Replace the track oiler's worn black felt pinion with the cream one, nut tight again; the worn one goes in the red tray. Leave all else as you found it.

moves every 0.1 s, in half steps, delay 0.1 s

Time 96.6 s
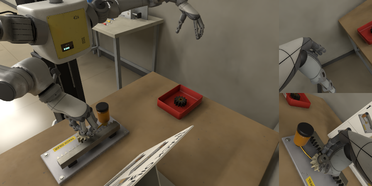C537 R453615353500600500597500475032t515526634i526574636m507575635r489544571e348533356 L562582486500600500420500560103t509510633i525388635m507387635r489387631e522558586

R498498501500502500500t501508501i500494500m500495500
Rt501503501i500494500m500495500
R498498501500502500500t500499500i500498500m500498500
R498498501500508500500t501517495i498491497m500492497r500500498
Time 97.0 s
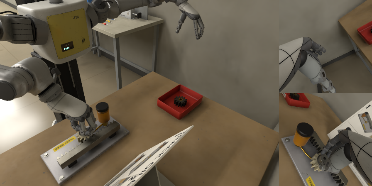C537 R453615353500600500596500474022t515530635i526568636m507569636r489544571e348533356 L562582487500600500420500560103t509510633i525388635m507387635r489387631e522558586

R497500503500534500500t504532487i497484494m499486493r500500497e521478503
R497500503501560502500t504536484i497482493m499483491r500500497
R498500504501586502500t504534485i498483493m499483492r500500497e551482495
R500498503498604501500t504534485i497482493m500480491r500500497
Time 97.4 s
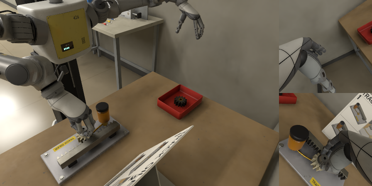C537 R453616353500600501580501440017t516534634i526567635m506568634r489544568e353529356 L562582487500600500420500560103t509510633i525388635m507387635r489387631e522558586

R501498502498614501500t503532486i496481493m500484493r500500497
R501498502498618501500t503531487i496482493m500485494r500501497
R501498502498620501500t503529488i496483494m499487494r500501497e630490504
R501498502498622501500t502527490i497484495m500488495r500501497
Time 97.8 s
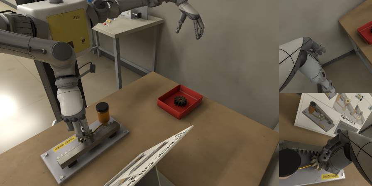C537 R453616353501600501510501400017t516534634i526567635m506567635r489545564e374527356 L562582487500600500420500560103t509510633i525388635m507387635r489387631e522558585

R500498500500622503500t502525491i497485495m500489496r500501497e621502515
R500498500500620503500t502524491i497486495m500490496
R498498501500620503500t502523492i497487495r500501499
R498498501501620502500t501521493i497488496m500491497e568534505
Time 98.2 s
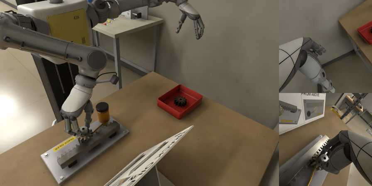C537 R453615353500600500431500428018t516533634i526567636m506567635r489546561e394529358 L562582487500600500420500560103t509510633i525388635m507387635r489387631e522558586

R497498500500620500500t501521493
R498498501500620500500t501521493
R498498501500620500500t501521493
R497498500502620499500t501521493m500491496
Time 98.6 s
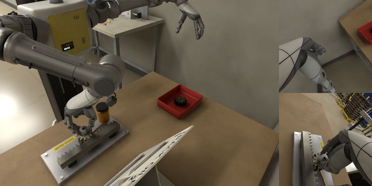C537 R453615353500600499400500505018t516533634i526568636m506567635r489546561e400537357 L562582487500600500420500560103t509510633i525388635m507387635r489387631e522558586

R496498501502618499500t501521493i497487496
R497498503502620499500t501522493
R497498503502620499500t501523492
R497498503500618497500t501523492
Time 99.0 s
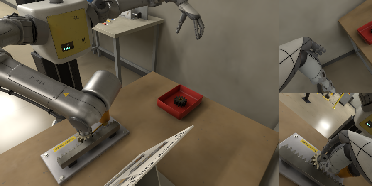C537 R453616353499600500439500579018t516533634i526567636m506567635r489546561e393544353 L562582486500600500420500560103t509510633i525388635m507387635r489387631e522557586

R497498503500618497500t501523492e416508482
R497498503500620497500t501523492
R498498501500620497500t501523492m500492497
R498498501500620497500t501523492
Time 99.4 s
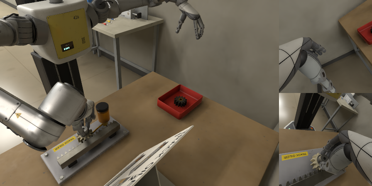C537 R453616353499600499519501598018t516532634i526567636m506567635r489546561e374544350 L562582486500600500420500560103t509510633i525388635m507387635r489387631e522558586

R497498503500620497500t501523492e394478509
R497498503500620497500t501523492
R497498503500612497500t501523492
R497498503499602496500t501523492
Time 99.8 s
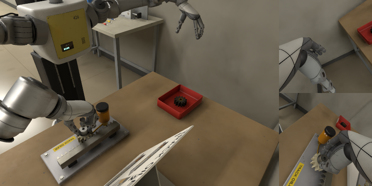C537 R453616353498600500586501552018t516533634i526567636m506567635r489546561e354539353 L562582487500600500420500560103t509510633i525388635m507387635r489387631e522558586

R497496503499570496500t501523492
R500496503499532496500t501522492
Rt500522492
Rt500522493
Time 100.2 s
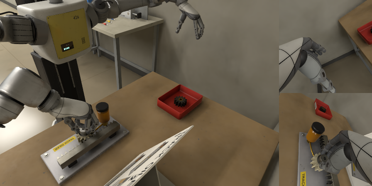C537 R453616353500600500598500522018t516532634i526567636m506567635r489546561e349536355 L562582486500600500420500560103t509510633i525388635m507387635r489387631e522558585

R500496503500498500500t500520493i498489496m500493497
Rt500509498i499495499m500497499
R498498501500496500500t500499500i500501500m500501500
R497498503498480501500
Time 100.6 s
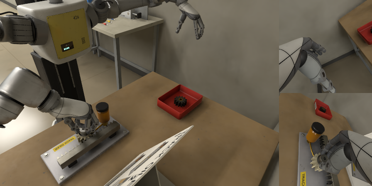C537 R453616353500600501597500523020t515531634i526568636m506567635r489546561e349536355 L562582486500600500420500560103t509510633i525388635m507387635r489387631e522558586

R497498503498458501500i500501500m500501500
R498498501500426500500t500499500m500501500
R498500501500400500500t500499500i500502500m500501500e570532480
R498500501500384500500t499495500i500506500m500505500r500499502
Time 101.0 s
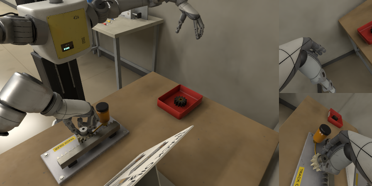C537 R453616353500600500576500565024t515530634i526570636m506570636r489546561e356541352 L562582487500600500420500560103t509510633i525388635m507387635r489387631e522558586

R501498502500378500500i500506499m501506499r500498505
R501498502500376500500t500498500r500498507
R500498503500378503500i500501500r500499506e625516501
R500498503498378504500m500500501r500500505
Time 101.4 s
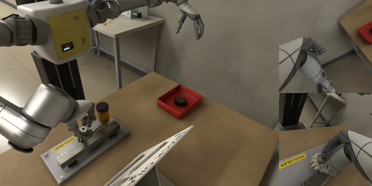C537 R453616352502600500499500600033t515526634i526575635m507575635r489544568e377546350 L562582486500600500420500560103t509510633i525388635m507387635r489387631e522558586

R500498503497378503500r500500503e612498517
R500500503497378503500
R498496501497378503500r500500501
R498496501497378503500e563470525
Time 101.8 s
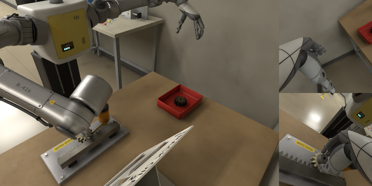C537 R453616353502600501423501564032t515527634i526575636m507575636r489544571e395544354 L562582487500600500420500560103t509510633i525388635m507387635r489387631e522558586

R498498501497378503500e552448530
R497498500496378501500
R497496500496378501500
R497496500496378501500e493456514
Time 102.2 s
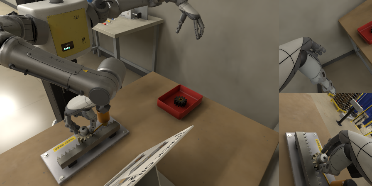C537 R453616353501600501402501482032t515527634i526575636m507575636r489544571e400535358 L562582487500600500420500560103t509510633i525388635m507387635r489387631e522557586

R496496498496378501500
R497496500497378500500
R499498498499378498500
R499498498499378498500
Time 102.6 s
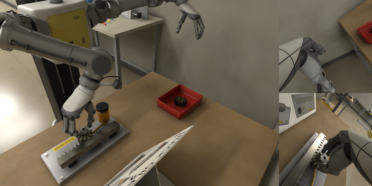C537 R453616353500600501441501419032t515527634i526575636m507575636r489544571e394528358 L562582487500600500420500560103t509510633i525388635m507387635r489387631e522558586

R497498500499378498500
R497496500499378498500
R497496500500378497500
R497498500500382497500e382514498
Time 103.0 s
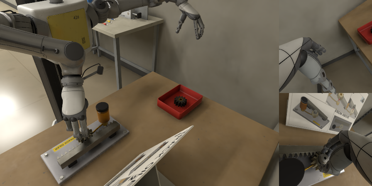C537 R453616353498600501534501406032t515527634i526575636m507575636r489544571e369527356 L562582487500600500420500560103t509510633i525388635m507387635r489387631e522558586

R496498501502386496500
R496496501502396496500
R497496500502410496500
R499496498500424494500
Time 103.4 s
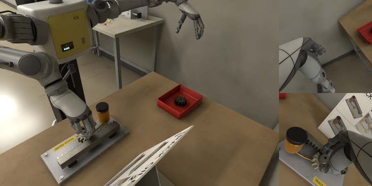C537 R452616353497600500585502447032t515527634i526575636m507575636r489544571e354530356 L562582487500600500420500560103t509510633i525388635m507387635r489387631e522558586

R500496497500450494500
R500496497502478496500
hold
hold
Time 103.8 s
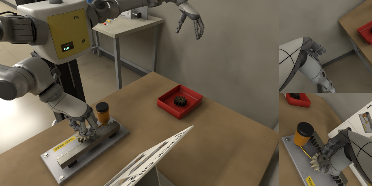C537 R453615353499600500597501475032t515527634i526575636m507575636r489544571e348534356 L562582486500600500420500560103t509510633i525388635m507387635r489387631e522558585

Rt500501500i500498500m500498500
Rt501505500i500494500m500495500
Ri500494500m500494500
R498500501499502498500t501505500i500494500m500494500
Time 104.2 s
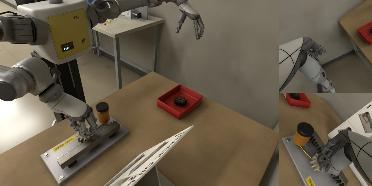C537 R453615353499600500597501474024t515530634i526570636m507570636r489544571e348534356 L562582486500600500420500560103t509510633i525388635m507387635r489387631e522558585

R498498501499504498500t500501499i500498499m500499499
R498498501500508500500t502518495i498491497m500492496r500500499e511488501
R498500504501532502500t504534486i497484494m499484492r500500497e523480502
R498500504500560500500t504538483i497481493m499482492
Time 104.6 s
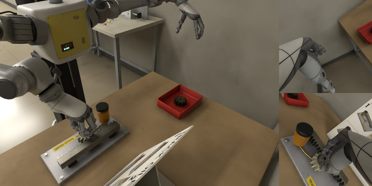C537 R453616353499600500594501465019t516533634i525567635m507568635r489544570e349532356 L562582486500600500420500560103t509510633i525388635m507387635r489387631e522558586

R498498501500586500500t503532487i498484494m499484493r500500497e551486495
R500498500498604501500t504535484i497481493m499482492r500500497
R500498500498614501500t504538482i496480492m499480490r500500497
R500498500498618501500t504536483i496482492m499481491r500500497
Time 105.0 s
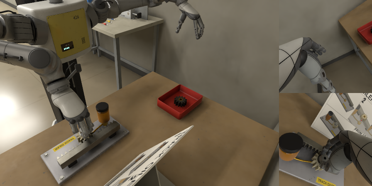C537 R453616353500600501550501414017t516533633i526566635m507568635r489544566e362529355 L562582487500600500420500560103t509510633i525388635m507387635r489387631e522558586

R500498500498622501500t503534485i497483493m499483492r500501497
R498498501497622503500t503531486i497485494m499484493r500501497e630502507
R498498501498622504500t502530488i497486495m500486494r500501497e621500515
R498498501500620503500t502529488r500501498
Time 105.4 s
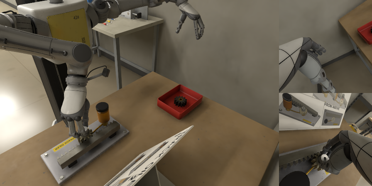C537 R453616353501600501467501406018t516533633i525567635m506568635r489545562e385528357 L562582487500600500420500560103t509510633i525388635m507387635r489387631e522558586

R497498503500620503500t502528489i498486495
R496498501500620503500t502527489r500501499e569532507
R496498501501620502500t502527489i498486495m499486494
R497498503500620500500t501527489
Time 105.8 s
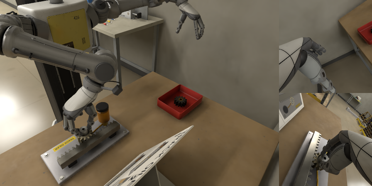C537 R453616353500600500407500463018t516533633i526567635m506568635r489546560e399534358 L563582486500600500420500560103t509510633i525388635m507387635r489387631e522558586

R497498503500618500500t502528489
R497498503502618499500t502529488i498485494m500485493
R497498503502618499500t502530488
R497498503502618499500t502530488
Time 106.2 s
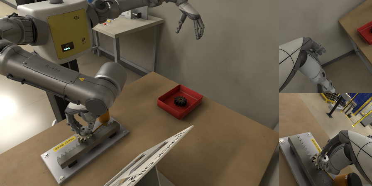C537 R453616352500600499411500546018t516533633i527566635m507568635r489546560e398543355 L562582486500600500420500560103t509510633i525388635m507387635r489387631e522558586

R497498503502618499500t502530488
R497498503500620497500t501530488i496486495
R497498503500620497500t502530488
R497498503500618497500t502530488e405498487
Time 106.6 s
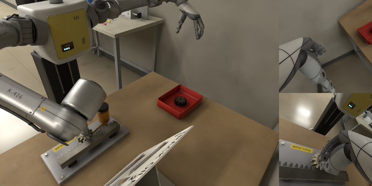C537 R453616352499600499476501597018t516533633i526566635m507568635r489546560e384547351 L562582486500600500420500560103t509510633i525388635m507387635r489387631e522558586

R498498504500620497500t502531488
R498498504500620497500t502531488
R500498503500620497500t501531487
R498498501500620497500t501531487
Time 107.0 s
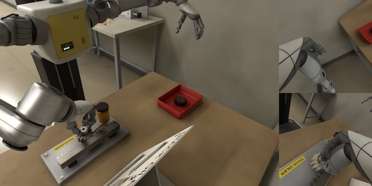C537 R453616353498600500558501582018t516533633i525566635m507568634r489546560e362544351 L562582486500600500420500560103t509510633i525388635m507387635r489387631e522558586

R498498501499612496500t501531487e418466521
R500498503499602496500t501531487
R500496503499570496500t501531487
Rt501532487
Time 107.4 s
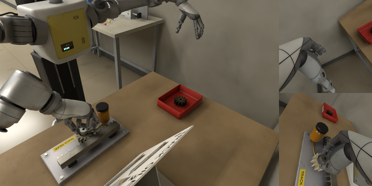C537 R453616353499600500597501525018t516533633i525566635m506568634r489546560e349537354 L562582487500600500420500560103t509510633i525388635m507387635r489387631e522558586

R500496503500506497500t501531487
Rt501531487
Rt501528489i498487496m500487495
Rt500513496i499494498m500494498
R500498503498498501500t500499500i500500499m499500500
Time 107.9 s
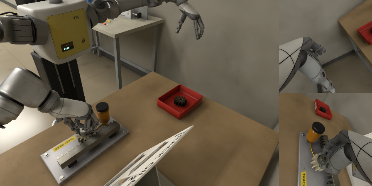C537 R453616353500600501597499522018t516533633i526566635m507568635r489546560e348537355 L562582486500600500420500560103t509510633i525388635m507387635r489387631e522558585

R500498503498480501500i500501500m499500500
R498498501500456500500m500501500
R497500500500426500500t500501499i500501500
R500500500500398500500t500500499i500502500m500502500
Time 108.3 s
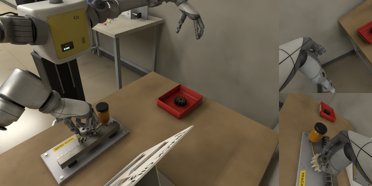C537 R453616353500600500591500542023t515530634i526568635m506569635r489546560e352540353 L562582487500600500420500560103t509510633i525388635m507387635r489387631e522558586

R501500502500382500500t499496500i500505500m500505500r500499502
R500498503500378500500i499506500m500505500r500498505e613526485
R500498503500378500500i500504500r500499506
R500498503498376501500t500499501r500499506
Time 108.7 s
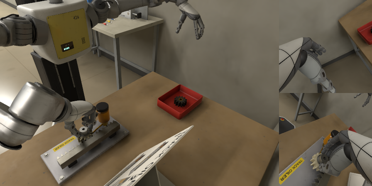C537 R453616352501600500532500595031t515527633i525574635m506574635r489545564e371546350 L562582486500600500420500560103t509510633i525388635m507387635r489387631e522558586

R498500504500376503500r500499506
R500498503498376504500e611498519
R498498501497378503500
R500496503497376503500r500500501
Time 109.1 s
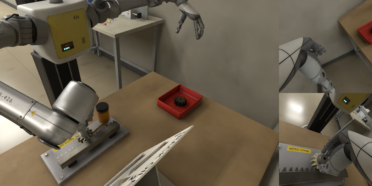C537 R453616353502600501448500585032t515526634i526575635m506575635r489544571e391546352 L562582486500600500420500560103t509510633i525388635m507387635r489387631e522558586

R497496503497376503500e569462528
R497498503497376503500e550450528
R498496501497376503500
R497496500497378503500e511458516
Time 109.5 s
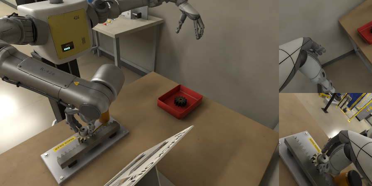C537 R453616353501600501401501515032t515526634i526575635m506575635r489544571e400538357 L562582487500600500420500560103t509510633i525388635m507387635r489387631e522558586

R497496500497378503500
R497498500498378501500
R497498500497376500500e456464501
R497498500497378500500
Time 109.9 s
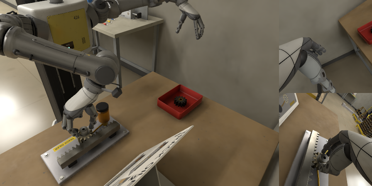C537 R453616353500600501425501434032t515526634i526575635m506575635r489544571e394529358 L562582487500600500420500560103t509510633i525388635m507387635r489387631e522558586

R496496501500378500500
R497496500500378500500
R496498498499376498500
R497498500499378498500
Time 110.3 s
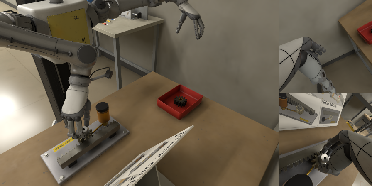C537 R453616353499600501502501400032t515526634i526575635m506575635r489544571e375527356 L562582487500600500420500560103t509510633i525388635m507387635r489387631e522558586

R496498501500382497500
R496498501500388497500
R496498501500398497500
R497498500502410496500e440518504
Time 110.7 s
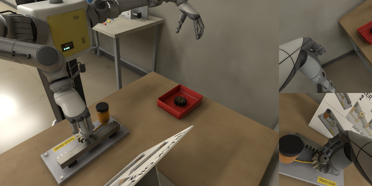C537 R453616353498600500575501434032t515526634i526575635m506575635r489544571e354531356 L562582487500600500420500560103t509510633i525388635m507387635r489387631e522558586

R499498498502422496500
R499496496502448496500
hold
hold
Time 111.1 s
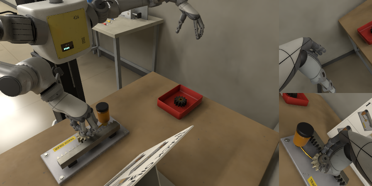C537 R453616353499600500597501474032t515526634i526575635m506575635r489544571e348534356 L562582486500600500420500560103t509510633i525388635m507387635r489387631e522558586

hold
hold
Rt500502500
Rt501505500i500496500m501496500
Rt501506500i500493500m501492500
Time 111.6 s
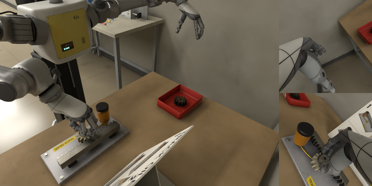C537 R453616353500600500597501474031t515527634i526575635m506575635r489544571e348534356 L562582487500600500420500560103t509510633i525388635m507387635r489387631e522558586

Rt501505500i500496500m500495500
R498498501499502498500t500500499i500496500m500495500
R498498501499508498500t501508498i499497499m499496499
R498500504500534500500t503526491i498488496m499488495r500500497
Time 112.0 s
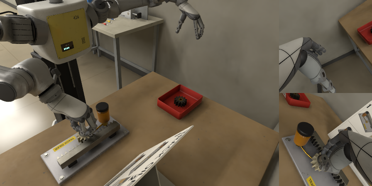C537 R453616353500600500596500473022t515530634i526569635m507568636r489544571e348534356 L562582487500600500420500560103t509510633i525388635m507387635r489387631e522558586

R498500504501560502500t505542481i497481492m499481490
R500498503500586503500t506545477i497478491m499479489r500500497e553486494
R500498503498604501500t505543479m499480490r500500497
R501498502497614500500t505541480i496479492r500500497
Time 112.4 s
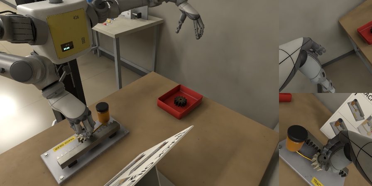C537 R452616353500600501574501432017t516534634i527568635m506567634r489544568e356531355 L562582486500600500420500560103t509510633i525388635m507387635r489387631e522558585

R501496502498618501500t504539482i496480493m500482492r500500497
R501498502498620501500t504536484i496482494m500484493r500501497e633492502
R501498502500622503500t503532486i497484494m500486493r500501497
R501498502500622503500t502529488i497486495m499488494r500501497e622500514
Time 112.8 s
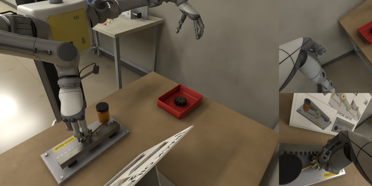C537 R453616353501600501499501400017t516533634i526568635m507567635r489544564e379529355 L562582487500600500420500560103t509510633i525388635m507387635r489387631e522558585

R500498500500622503500t502526490i498488495m499489495
R500498500500620503500t501524491i498488496m500490496r500501498
R498498501500620503500t501524492i498488496e570530508
R497498500500620503500t501525491m500489495r500502499e557520512
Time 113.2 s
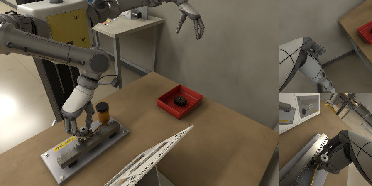C537 R453616353501600500424501436018t516534634i526568635m507567635r489545561e396533357 L562582487500600500420500560103t509510633i525388635m507387635r489387631e522558586

R497498500500620500500t501526491i497487496e543514510
R498498501500620500500t502527490
R497498500500620500500t502528489i497486495m499488494
R496498501502620499500t502528490
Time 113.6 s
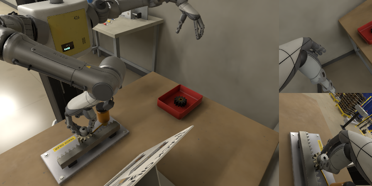C537 R453616353500600499401500515018t516534634i526568635m507567635r489547560e401538357 L562582487500600500420500560103t509510633i525388635m507387635r489387631e522558586

R496498501502620499500t502528489i498485495e467530480
R496496501502620499500t502529489m500488495
R497498503502620499500t502530488
R497498503503620497500t501529488
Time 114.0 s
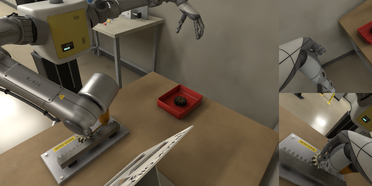C537 R453616353499600499447501585018t516533634i526568635m507567634r489547560e390542353 L562582486500600500420500560103t509510633i525388635m507387635r489387631e522558586

R496496501502620496500t501529489i497486495
R497496503500620497500t501529489i497487495m499489495
R495496504502620499500t501528489
R497496503502622496500t501528489
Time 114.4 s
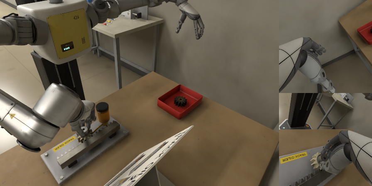C537 R453616352499600499528502596018t516533634i526567635m506566634r489547560e369542351 L562582486500600500420500560103t509510633i525388635m507387635r489387631e522558586

R497498503502620496500t501528489
R498496504500614497500t501529488
R498496504500604497500t501529488i497486495m500488495e444460521
R500496506500570494500t501530488i497485495
